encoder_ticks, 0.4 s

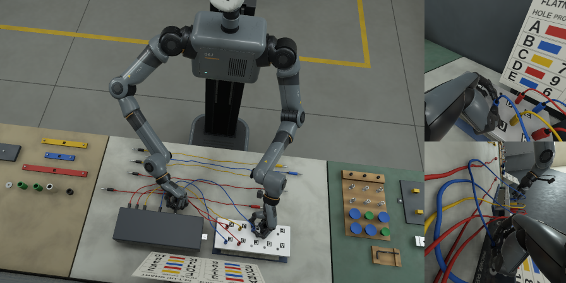R joints 32 52 -62 92 19 -5 -16, 651 -134 41, 75 1 -66, 12 98 16, 2, tips 16 32 108, 25 55 110, 6 45 63, -14 43 56. L joints 22 24 -20 90 12 -54 90, 708 189 109, 40 -60 -69, -74 -66 15, 1, tips 16 -33 107, 25 -56 109, 6 -45 63, -14 -43 56. Torso joints 730. Base. Camera 965 23 1394, -44 -3 -90, -12 99 3
2410,2640,1345,3091,2266,1989,1870,2,16,32,108,25,55,110,6,45,63,-14,43,56,2299,2317,1820,3067,2188,1430,3074,1,16,-33,107,25,-56,109,6,-45,63,-14,-43,56,730,0,0,2048

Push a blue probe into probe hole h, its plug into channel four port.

2429,2632,1332,3069,2276,1997,1869,0,21,56,94,23,33,93,6,45,64,-13,42,57,2303,2311,1818,3048,2186,1435,3076,0,21,-54,95,23,-35,93,6,-45,63,-13,-43,56,730,0,0,2048
